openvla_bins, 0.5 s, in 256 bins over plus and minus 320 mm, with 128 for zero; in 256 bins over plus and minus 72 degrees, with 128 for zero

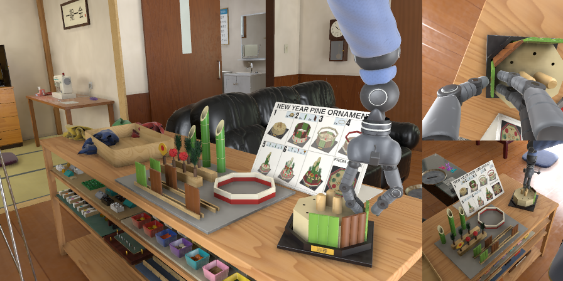R 372 154 831, 3 96 27, -90 -10 43, 15, tips 0 -20 176, 15 18 178, -15 18 178. Camera 476, -4 -97 -25

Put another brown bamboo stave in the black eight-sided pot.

128 121 126 128 128 128 27 128 127 128 128 128 128 128 128 128
